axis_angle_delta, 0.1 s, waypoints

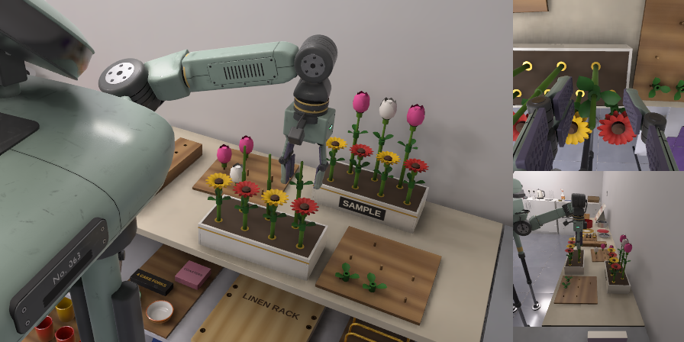R 621 -237 188, -1 0 -100, -6 -100 0, 52. Base. Camera -278 -447 799, 79 27 -55, 35 -94 4

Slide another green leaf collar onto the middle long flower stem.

position: 0.0 0.0 1.4; rotation: -0.69 -0.72 0.08 0.5
base: 0.0 -0.1 0.0
